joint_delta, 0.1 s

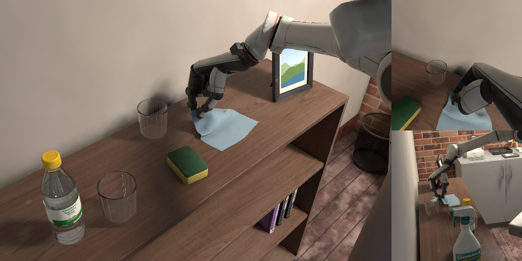R joints -23 13 97 26 61 -54, 532 374 1011, -33 24 -91, 68 73 -5, 0, tips 22 57 174, 24 77 175, 9 64 89, -14 61 79, -31 60 72. Torso joints 423. Camera -340 378 1631, 79 0 -62, 3 -100 3

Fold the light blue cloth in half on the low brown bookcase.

R496513487500497505500t501506498i501494498m500500500r500500500l501499501
